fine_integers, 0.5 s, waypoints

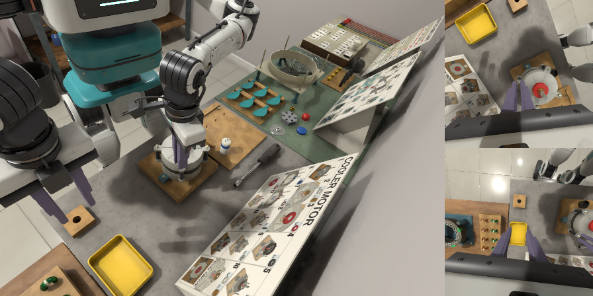R 521 -287 200, 0 0 -100, -13 99 0, 39. L 501 -48 140, -1 0 -100, -99 13 1, 9. Base. Camera 815 -254 654, -43 48 -76, 62 77 13
52149,-28717,20038,-2047,31331,21,3948,50138,-4823,13999,20750,-23557,-90,924,0,0,0

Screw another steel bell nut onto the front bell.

52144,-28703,20009,-2188,31320,-66,3948,50135,-4858,13526,21015,-23318,-30,0,-16,9,3
